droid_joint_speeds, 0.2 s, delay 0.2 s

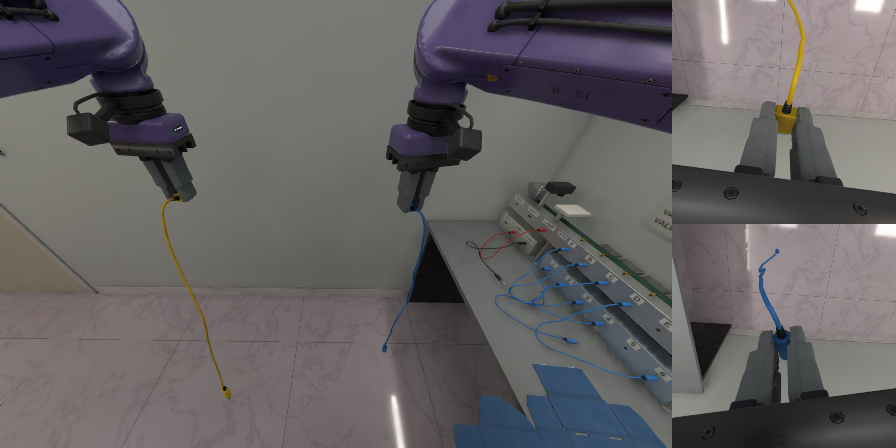R joints 162 17 41 82 12 -113 59, 461 -126 581, 3 1 -100, -24 97 0, 13. L joints 168 23 22 80 13 -116 48, 479 272 590, 3 0 -100, 11 99 1, 17. Torso joints 838. Base. Head 0 38. Camera 137 0 787, 79 0 -62, 0 -100 0

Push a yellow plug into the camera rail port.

[0.01, 0.00, 0.00, 0.01, 0.00, 0.00, 0.00, 1.00, 0.01, 0.00, 0.00, 0.01, 0.00, 0.00, 0.00, 1.00, 0.000, 0.036, 0.000, 0.00, 0.00, 0.00]
